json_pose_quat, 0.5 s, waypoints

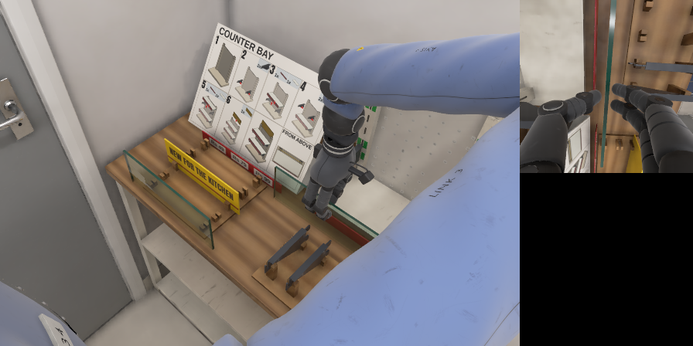R 734 -17 113, 0 0 -100, -100 4 0, 16, tips 0 -20 176, 15 18 178, -15 18 178. Camera 152 -312 934, 50 43 -75, 65 -76 0
{"arm": {"position": [0.734, -0.017, 0.113], "rotation": [0.000, 0.694, -0.720, -0.001], "gripper": 0.016, "thumb": [0.000, -0.020, 0.176], "index": [0.015, 0.018, 0.178], "middle": [-0.015, 0.018, 0.178]}}

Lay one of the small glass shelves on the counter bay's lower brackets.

{"arm": {"gripper": 0.000, "thumb": [0.000, -0.010, 0.176], "index": [0.015, 0.007, 0.178], "middle": [-0.015, 0.008, 0.178]}}
